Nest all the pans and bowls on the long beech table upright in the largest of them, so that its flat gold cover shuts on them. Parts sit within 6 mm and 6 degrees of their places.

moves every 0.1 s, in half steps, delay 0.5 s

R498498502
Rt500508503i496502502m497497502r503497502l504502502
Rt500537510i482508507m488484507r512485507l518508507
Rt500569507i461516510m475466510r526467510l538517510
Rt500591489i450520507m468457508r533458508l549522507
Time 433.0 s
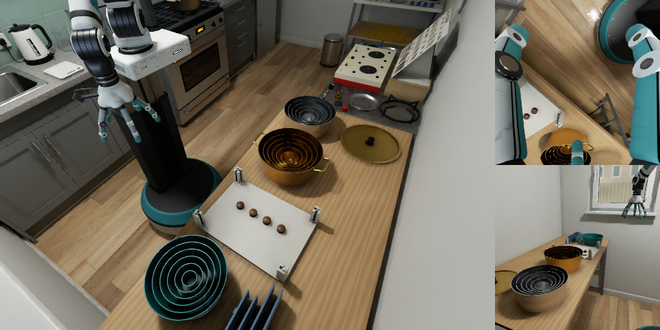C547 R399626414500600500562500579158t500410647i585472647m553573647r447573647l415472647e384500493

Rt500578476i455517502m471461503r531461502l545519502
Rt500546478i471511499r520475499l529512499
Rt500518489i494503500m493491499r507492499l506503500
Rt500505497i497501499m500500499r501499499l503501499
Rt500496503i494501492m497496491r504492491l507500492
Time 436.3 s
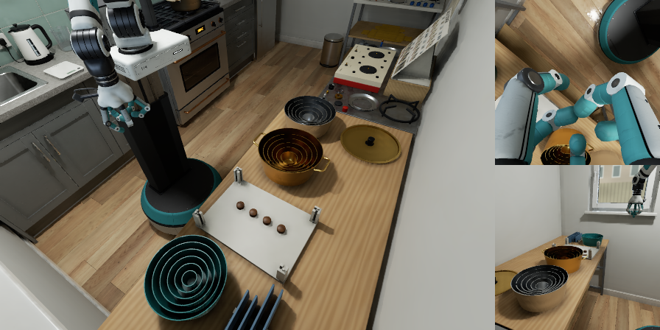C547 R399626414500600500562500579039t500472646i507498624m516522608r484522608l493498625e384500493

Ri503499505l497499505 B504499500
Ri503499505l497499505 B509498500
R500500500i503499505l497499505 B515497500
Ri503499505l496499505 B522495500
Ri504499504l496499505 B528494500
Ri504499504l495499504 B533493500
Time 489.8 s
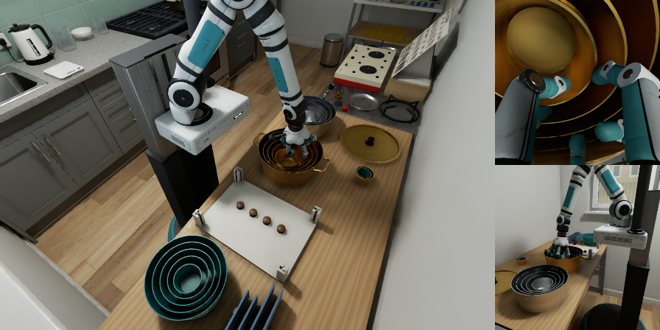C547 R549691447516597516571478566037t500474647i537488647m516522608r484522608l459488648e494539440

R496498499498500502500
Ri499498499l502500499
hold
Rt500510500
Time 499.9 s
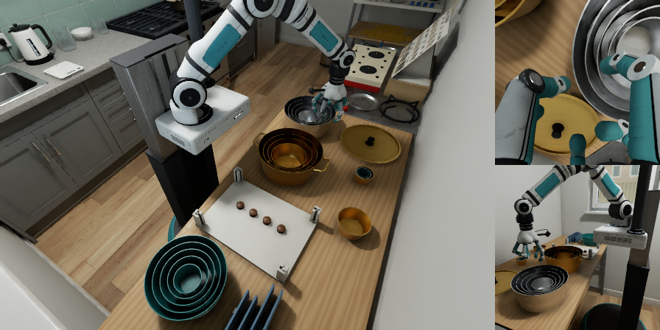C547 R585671485497600496573505568038t500473647i551484647m516522608r484522608l449484646e506551462

R494530540
R496528515
R498516502
hold
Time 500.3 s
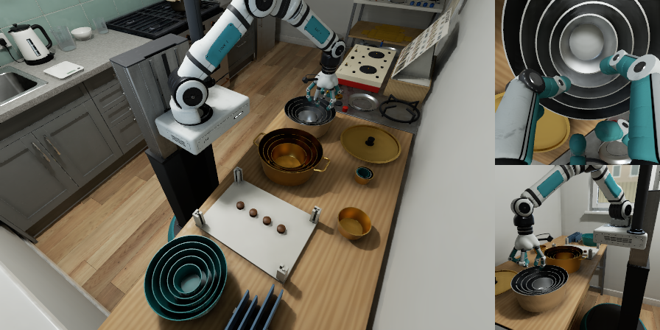C547 R583671508499600498573502568038t500473647i551484647m516522608r484522608l449484646e505554472

hold
hold
Rt500498500i488504501l511503501
hold
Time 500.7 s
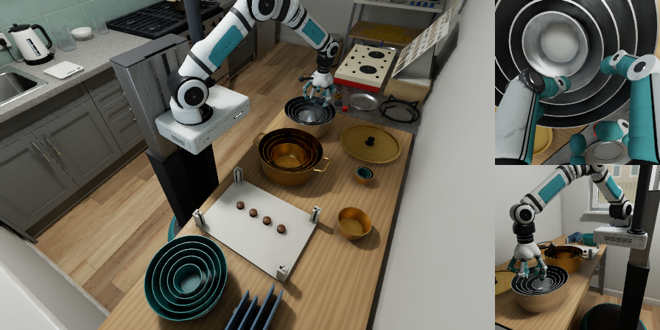C547 R582677518499600499573501568038t500473647i551484647m516522608r484522608l449484646e507559477

Ri488504500l511503501
Ri490503499l511504499
hold
Rl506502499
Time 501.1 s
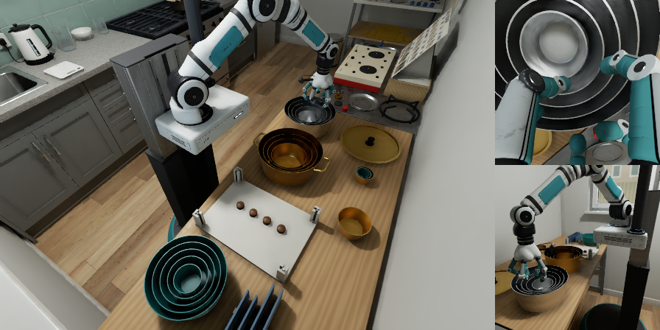C547 R582678518499600500573501568038t500473647i550484647m516522608r484522608l449484646e507559477

hold
hold
hold
R496506499505500495500
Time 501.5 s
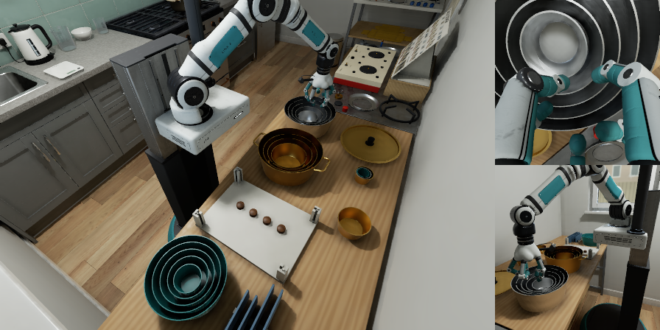C547 R582678518500600500573501568039t500472647i536488647m516522608r484522608l463488647e507559477

R494518497510500489500
R493528495515500484500
R495532495517500480500
R495528495517502480500
R495526495515502484500
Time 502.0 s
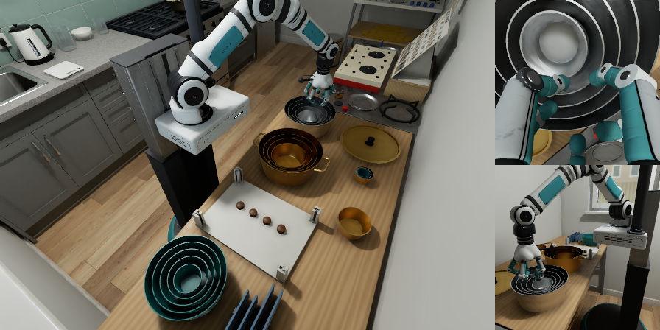C547 R582678518500600500573500568039t500472647i534489647m516522608r484522608l467489646e507559477

R496520497510500489500
R498516498
R498514498
R496516499
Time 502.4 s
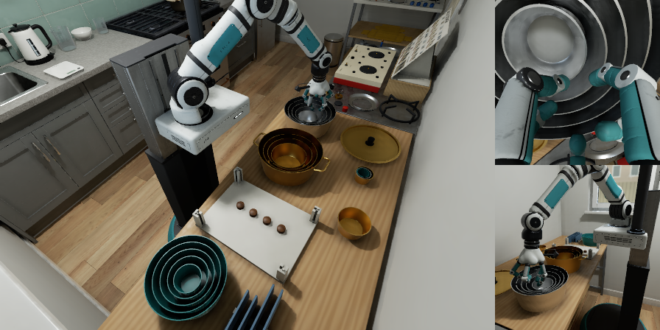C547 R582685518512599511572484567039t500472647i534489647m516522608r484522608l467489646e506556475

R494514497
R494510497
R495504495498500502500
R493502495495500505500
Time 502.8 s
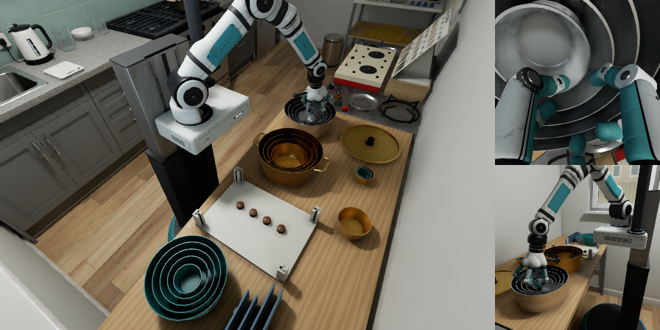C547 R582689518518597517571476566039t500472647i534489647m516522608r484522608l467489646e506556474

R491500493491500509500
R489500492488500512500
R489500492490500513500
R493500495493500509500i499500500
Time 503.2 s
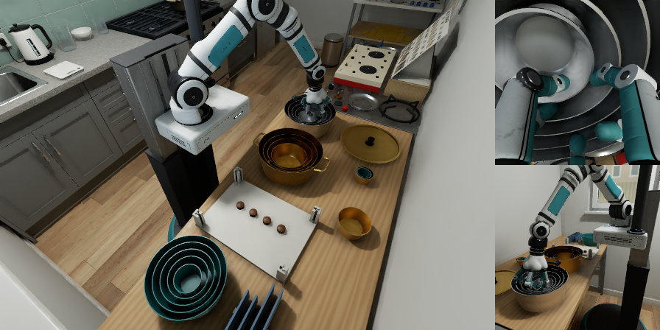C547 R581692517518597517571476566039t500472647i534489647m516522608r484522608l467489646e507557475

R495498495495500505500l501499501
Ri498500500
hold
Ri498500500
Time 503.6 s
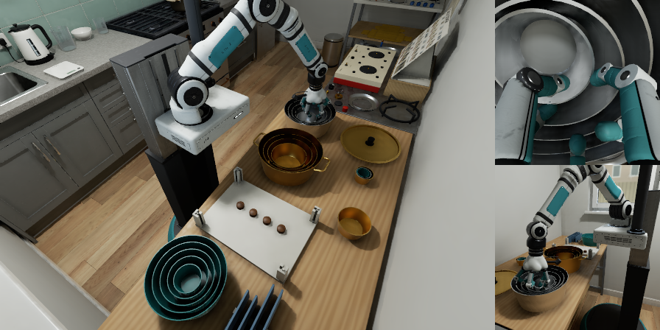C547 R579693516510599510572486567039t500472647i534489647m516522608r484522608l467490646e508559476

Rt500510500i498500500l501500499
Rt500511502l501500498
Rt500511502
Rt500511499i499499499l501500498
Ri500498499
R498498500t500513495i501498499l500499500
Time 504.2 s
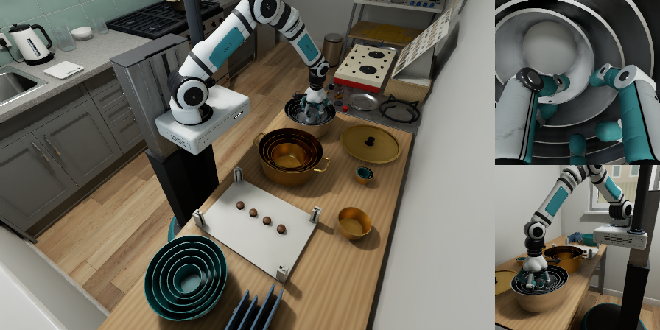C547 R579693515507600507573490568039t500472647i533490647m516522608r484522608l467489647e509560476

Rt500517493i502497500l500498502
Rt500519492i501496500l500496503
Rt500518491i500494500l503493503
Rt500515490i497491501l505490501
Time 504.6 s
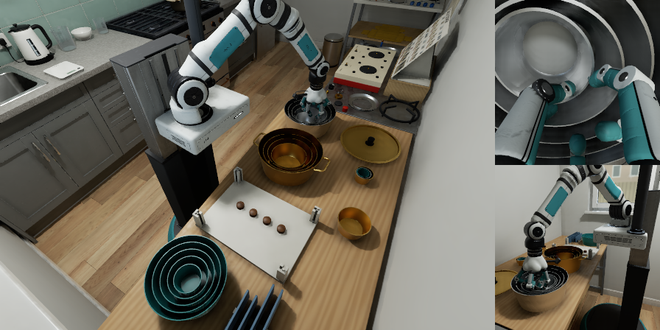C547 R579693515507600507573490568031t500483649i532490647m516522608r484522608l467490646e509560476

hold
hold
R498486500
R500474502
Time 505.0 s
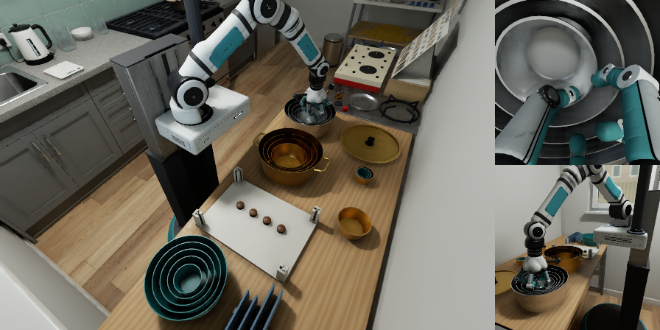C547 R579693515507600507573490568026t500491647i535492646m516522608r484522608l465492647e509560476

R500460502
R502452502
R502452502
R502460502
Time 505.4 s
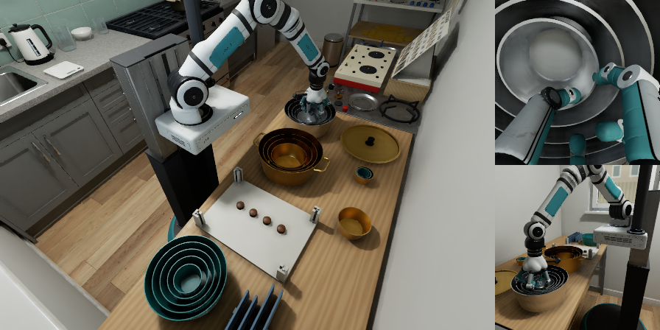C547 R579693515507600507573490568025t500493647i537491648m516522608r484522608l464491649e509560476

R500476502
hold
hold
hold
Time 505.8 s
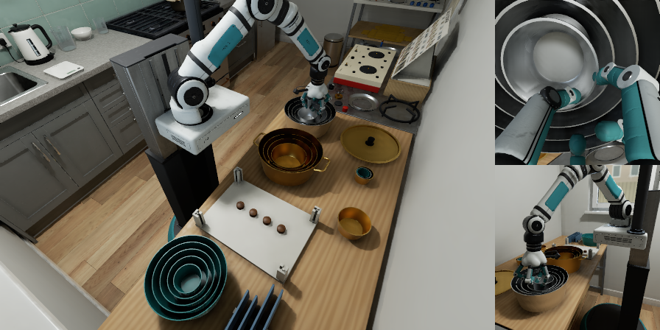C547 R579686516507599507573490568025t500493646i538491648m516522608r484522608l464491649e506556475

hold
R498474500
R499448496
R499424482
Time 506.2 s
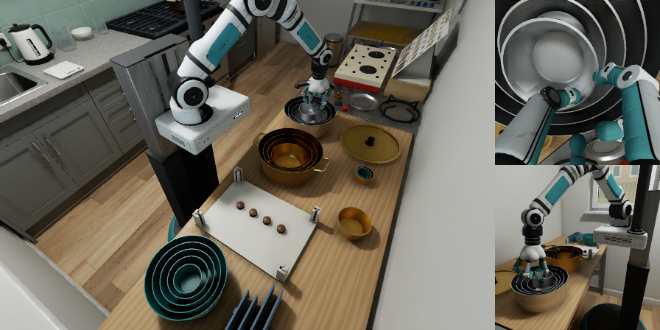C547 R580681516507599507573490568025t500493646i538491648m516522608r484522608l464491649e504554474

R500418462
R505438432498500502500
R509466406497500504500
R511488392497500504500
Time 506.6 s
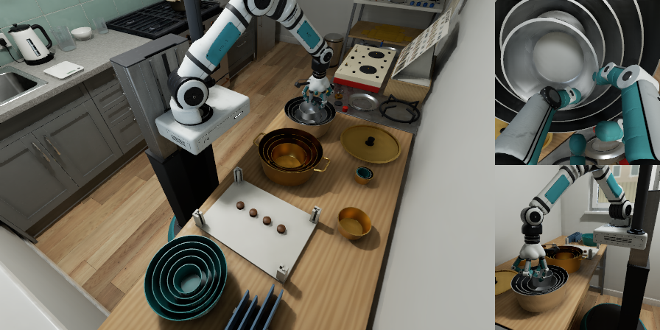C547 R580677516507599507573490568025t500493646i538491648m516522608r484522608l464491649e504553474

R509494390
R507498392498500502500
R509498392497500504500
R509498390495500503500
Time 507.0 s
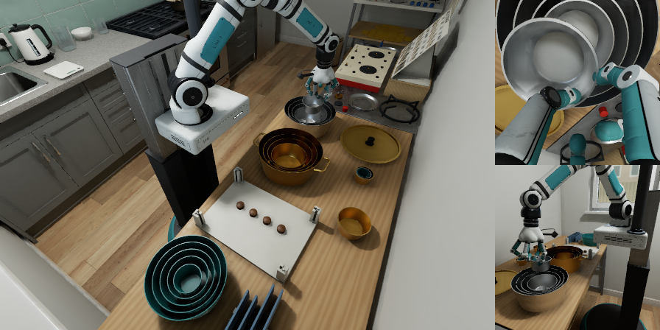C547 R581664505507600506573491568025t500493646i538491648m516522608r484522608l464491649e498546468

R509498390
R507498390498500502500
R507498392498500502500
R509498392496500501500
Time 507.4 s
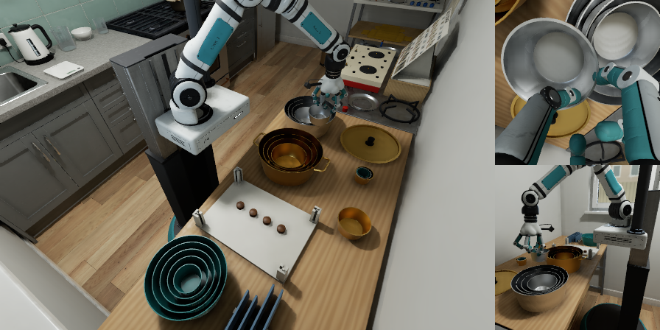C547 R584663482505600506573493568024t500493646i538491648m516522608r484522608l464491649e498543458

R507498392495500503500
R507496390
R509496390498500502500
R509498392496500501500
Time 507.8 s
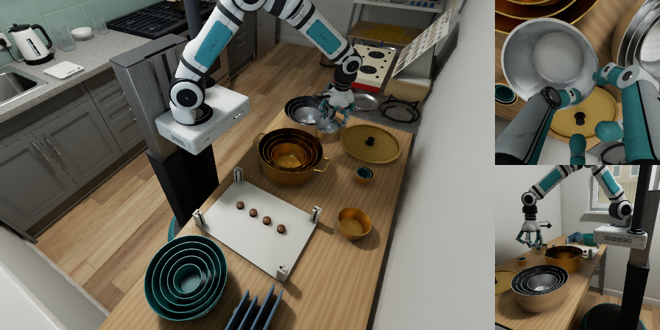C547 R586663458503600504573495568024t500493646i538491648m516522608r484522608l464491649e500543449

R509498392496500501500
R507498392
R507498390498500502500
R507498390495500503500
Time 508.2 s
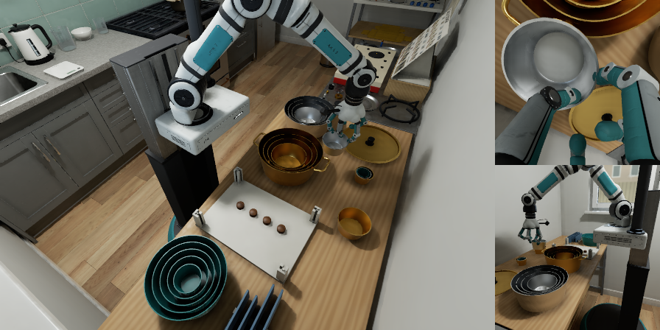C547 R589663434501600503573497568024t500493646i538491648m516522608r484522608l463491649e502544440

R509496390
R509496392498500502500
R507500392498500502500
R506514396496500501500
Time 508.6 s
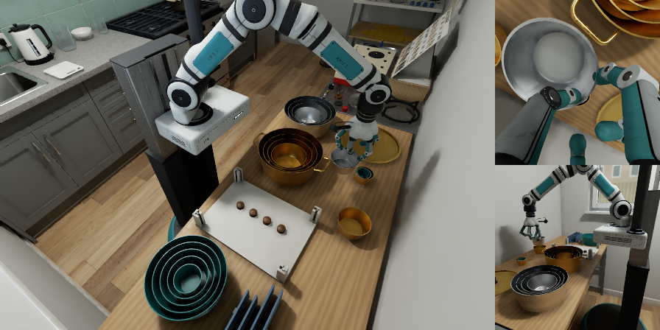C547 R591663410500600501573499568024t500493646i538491648m516522608r484522608l463491649e505548431

R507532404496500501500
R504562434
R502586464
R500590488
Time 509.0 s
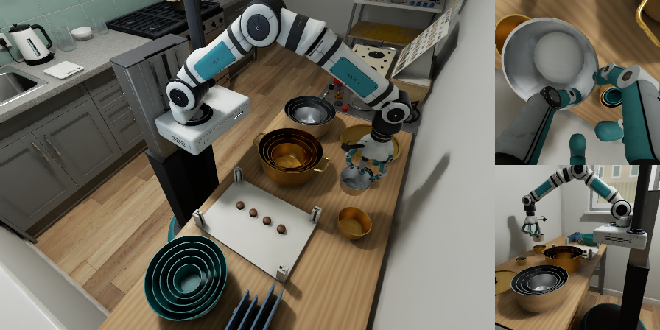C547 R594663387498600500573502568024t500493646i538491648m516522608r484522608l463491649e508555421

R496580497
R496558501
R496538501
R498524500
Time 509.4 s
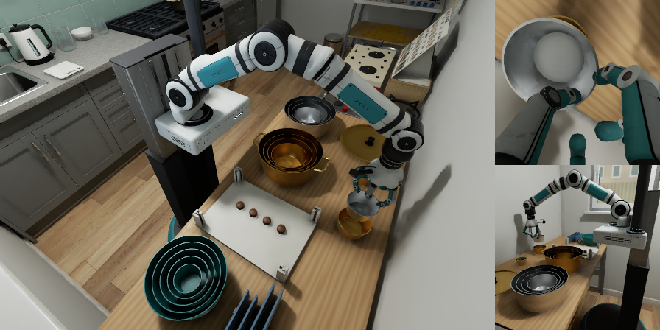C547 R596673369496600498573504568024t500493646i538491648m516522608r484522608l463491649e513566411

R498520500
R498510500
Rt500496500i494498498l504497497
R496504501t500495499i490497496l504495497
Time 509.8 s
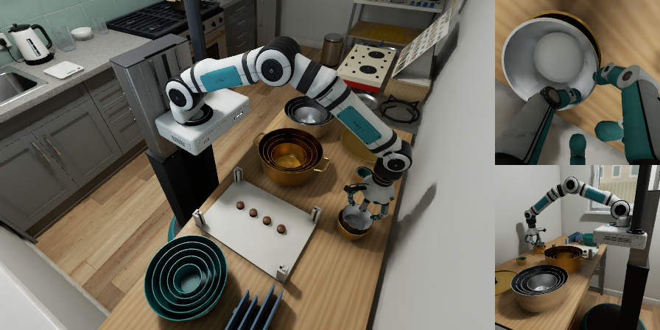C547 R596689368497600498573504568024t500493646i538491648m516522608r484522608l463491649e517575408

Rt500492500i486496495l505493497
Rt500498498i484495495l509492496
Rt500507495i486496496l510494497
Rt500499497i504494498l497493498
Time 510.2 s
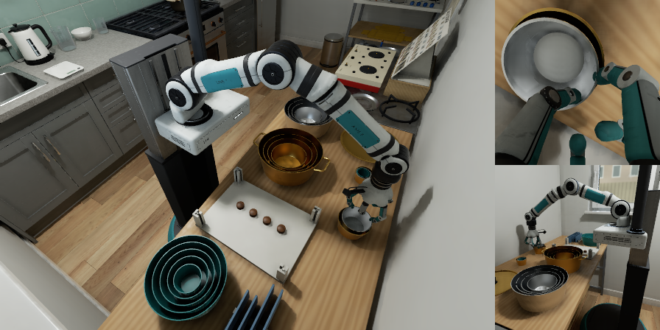C547 R596692368497600497573504568024t500493646i538491648m516522608r484522608l464491649e518577408

Rt500486500i507495499l490494499
Ri508496498l489495500
Rt500486499i511498500l484498501
Rt500492499i514499501l494502502
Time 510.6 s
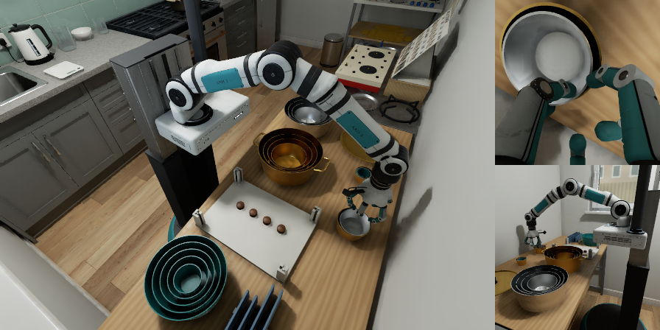C547 R596693368497600497573504568031t500483647i529488645m516522608r484522608l466486646e519578408

Rt500499500i511500502l499504501
Rt500505501i504501502l504503501
Rt500506501i499501502l503502500
Rt500505501
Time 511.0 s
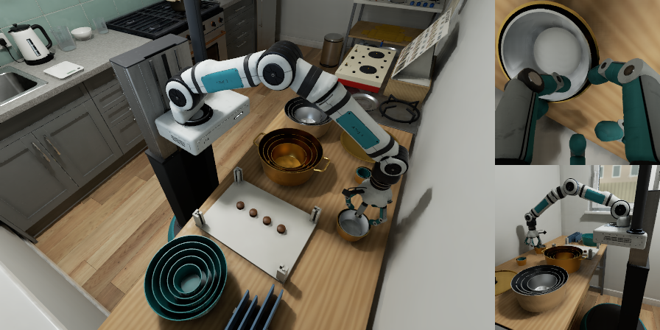C547 R596693368497600498573504568039t500472646i536485643m516522608r484522608l457481645e519578408

Rl501501500
hold
hold
R496468499
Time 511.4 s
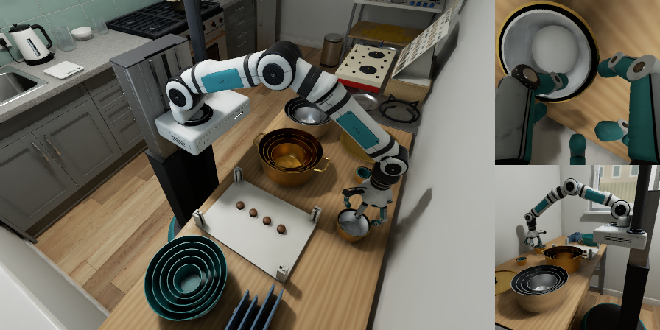C547 R596693368497600498573504568040t500470646i547485645m516522608r484522608l454485646e519578408

R492434499
R475414492
R450420486
R425444476
R403474471
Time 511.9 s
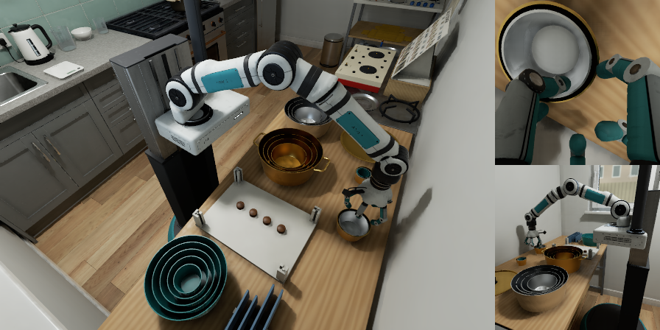C547 R596693368497600498573504568038t500473647i545485646m516522608r484522608l455485646e519578408

R394492467502500500500
R394496467
R394498467
R393498469500500500500
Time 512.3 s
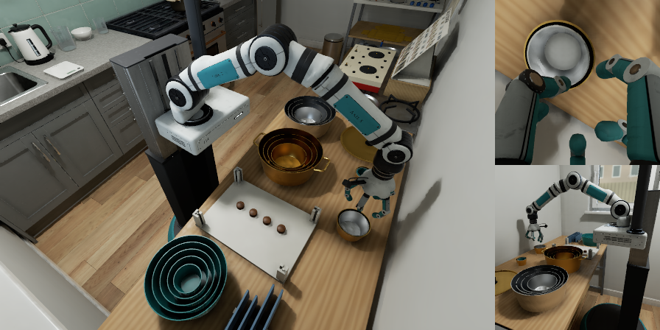C547 R591678367497600497573504568038t500474647i545485646m516522608r484522608l455486646e512566409

R394498467
R394498467
R394498467
R394498467500500500500
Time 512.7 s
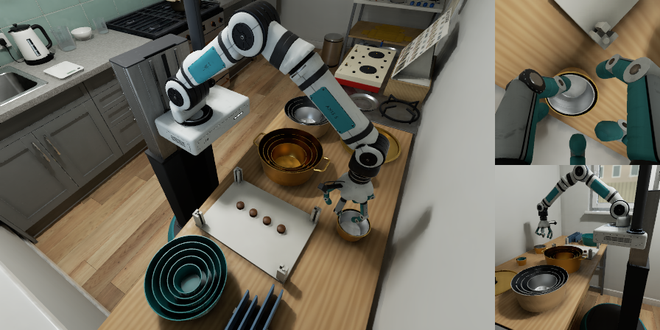C547 R570674360498600498573503568038t500474647i545485646m516522608r484522608l455486646e501554407

R394498467
R393498469502502500500
R393498469
R394498467500500500500
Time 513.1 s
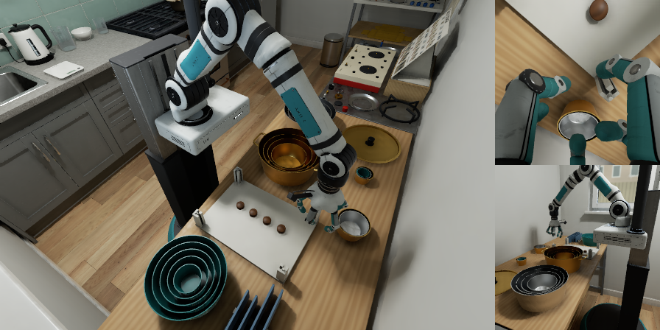C547 R547674352498600498573502568038t500474647i545485646m516522608r484522608l455486646e489546405

R396500467
R395498469
R393498469500500500500
R393498469
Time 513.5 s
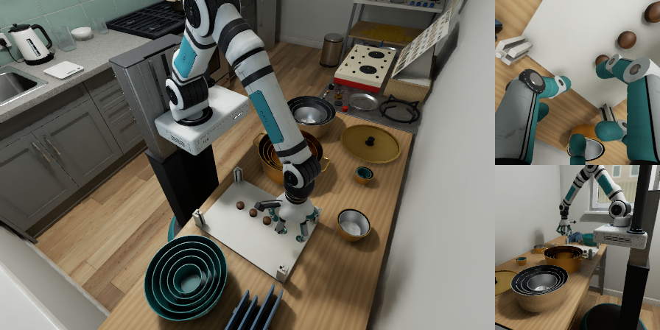C547 R525674345499600499573501568038t500474647i545485646m516522608r484522608l455486646e478541403

R396498467
R395500469
R395500469
R397500470500500500500
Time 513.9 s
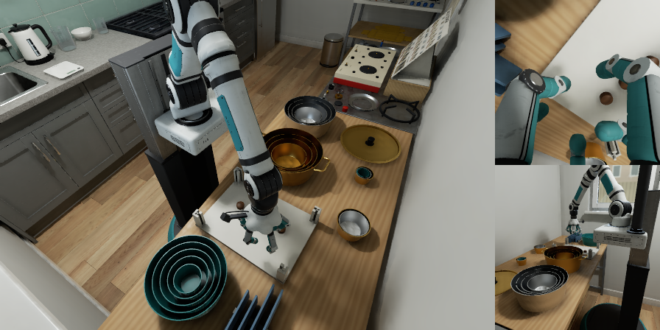C547 R502674338499600499573501568038t500474647i545485646m516522608r484522608l455486646e468538401

R407504473
R423510478
R452518486
R479524495
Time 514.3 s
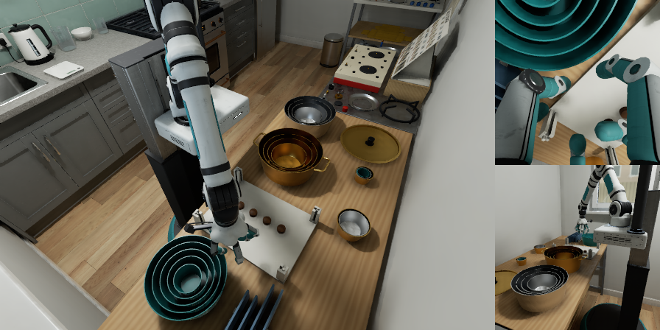C547 R480674331500600500573500568038t500474647i545485646m516522608r484522608l455486646e459538398

R496518501
R500506502
hold
hold
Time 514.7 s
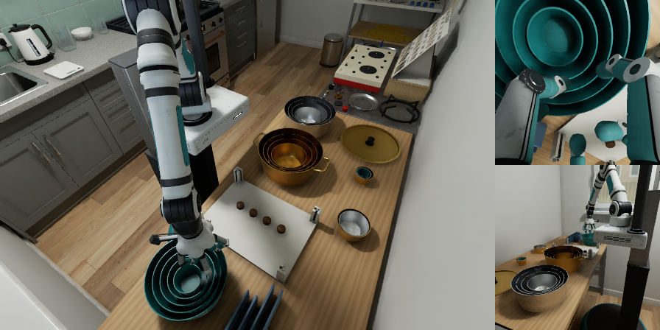C547 R460676324501600500573499568038t500474647i545485646m516522608r484522608l455486646e451539394

hold
hold
R501498504
hold
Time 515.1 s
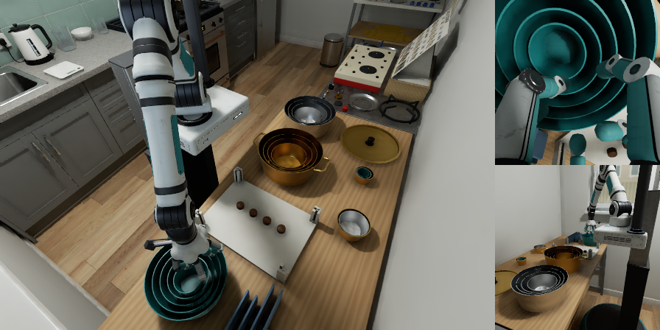C547 R457679323500600500573500568038t500474647i545485646m516522608r484522608l455486646e450541391

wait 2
Rt500498500i491503501l509503501
hold
Ri490503501l510503501
Ri489504500l511503500
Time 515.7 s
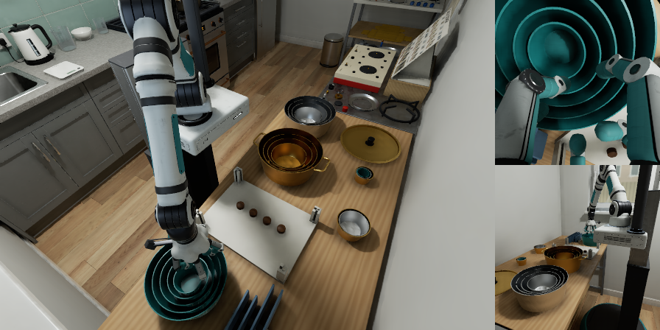C547 R457679324500600500573500568038t500474647i545485646m516522608r484522608l455486646e450541392

Ri490503499l510503499
hold
hold
hold
hold
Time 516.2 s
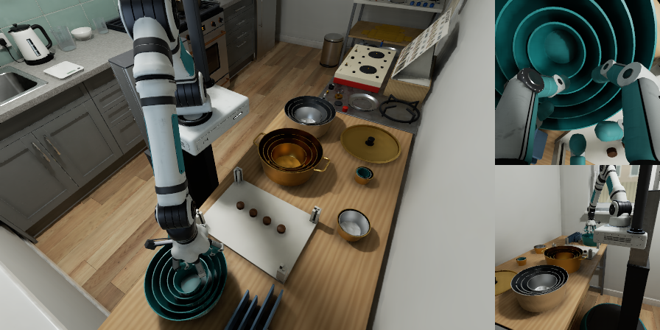C547 R457679324500600500573500568039t500472647i537488648m516522608r484522608l463488647e450541392

R500508502505500495500
R498518502510500489500
R496528499515500484500
R498532498517500480500
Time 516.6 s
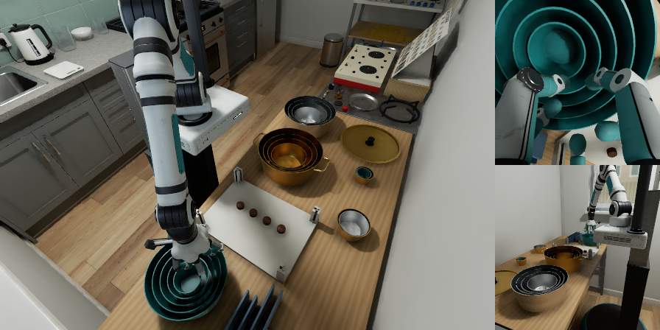C547 R457679324500600500573500568039t500472647i528491647m516522608r484522608l473491647e450541392

R498532498517500482500
R498526500512500486500
R498520502508500489500
R500516502
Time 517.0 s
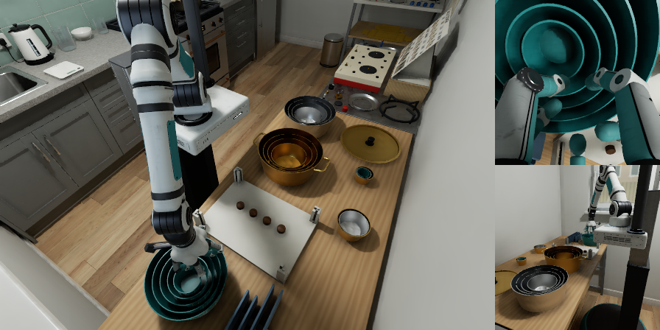C547 R457682324505600505573493568039t500472647i527491647m516522608r484522608l473491647e450543389

R498514502
R498516502500500500500
R496514499
R496510499
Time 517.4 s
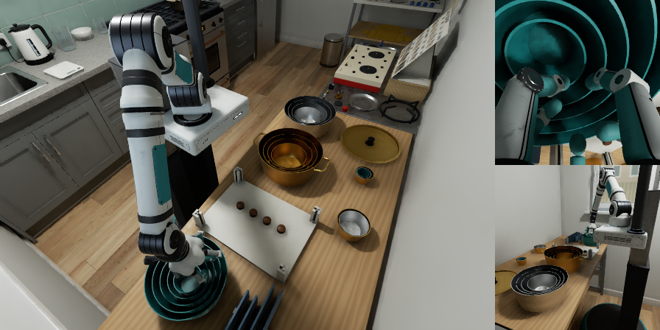C547 R457689324517597516571477566039t500472647i527491647m516522608r484522608l473491647e446550381

R494504499497500504500
R494500497493500507500
R493500495490500511500
R491500495488500512500
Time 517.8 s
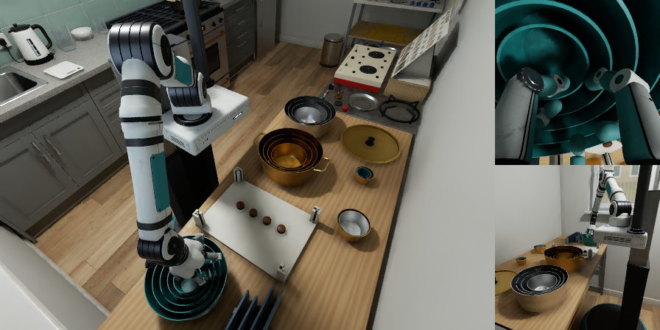C547 R457693323518597517571475566039t500472647i527491647m516522608r484522608l473491647e446553378

R491500495488500510500
R493498495491500509500
hold
hold
